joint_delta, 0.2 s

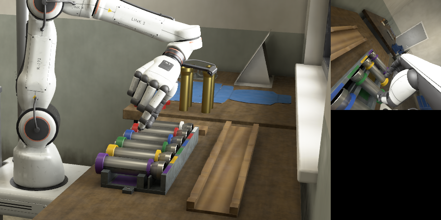R joints -20 -3 111 -88 135 55, 391 -28 113, -34 -17 -92, 0 -98 17, 32, tips 22 29 177, 22 104 178, 9 62 105, -14 57 94, -30 56 84. Torso joints 342. Camera 750 -1450 495, -20 95 -23, 97 22 5

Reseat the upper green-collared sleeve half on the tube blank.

R502496499500501495501t500499500i500500500m500500500r500500500l500500500
